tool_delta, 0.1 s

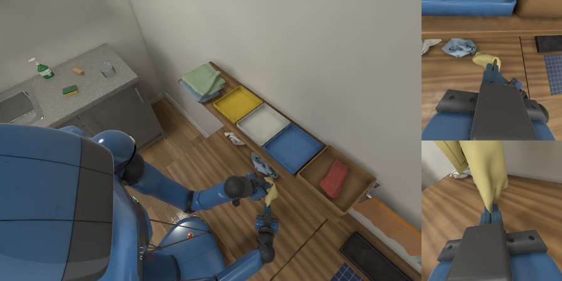R 183 1038 272, 21 34 92, 98 0 -22, 6. L 158 841 303, 61 74 28, 41 0 -91, 2. Base. Camera 1138, -7 84 54, 100 9 0

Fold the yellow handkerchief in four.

R500500500500500500498 L500500500500500500499 B500500500
